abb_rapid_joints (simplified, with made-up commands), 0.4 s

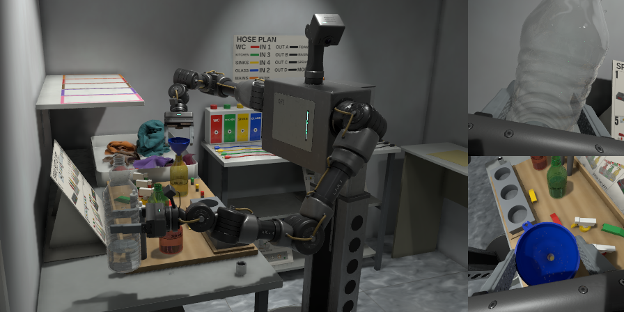R joints 98 92 -85 132 -61 23 -104, 382 -372 238, 28 58 -77, 90 -43 0, 83. L joints 36 6 -12 79 -15 -20 17, 797 143 204, 93 -36 0, -36 -93 0, 78. Torso joints 740. Base. Camera 1110 1188 695, -51 -81 -29, -85 53 2
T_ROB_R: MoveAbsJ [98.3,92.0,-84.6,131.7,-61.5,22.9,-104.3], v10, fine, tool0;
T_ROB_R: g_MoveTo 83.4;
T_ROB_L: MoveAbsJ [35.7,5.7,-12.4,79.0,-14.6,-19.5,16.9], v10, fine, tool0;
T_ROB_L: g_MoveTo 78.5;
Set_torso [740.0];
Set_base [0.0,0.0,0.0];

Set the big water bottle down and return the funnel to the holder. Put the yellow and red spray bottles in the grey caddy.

T_ROB_R: MoveAbsJ [98.3,92.1,-84.6,131.7,-61.5,23.0,-104.3], v10, fine, tool0;
T_ROB_R: g_MoveTo 80.7;
T_ROB_L: MoveAbsJ [34.5,4.9,-13.3,72.9,-12.5,-13.2,14.2], v150, fine, tool0;
T_ROB_L: g_MoveTo 71.3;
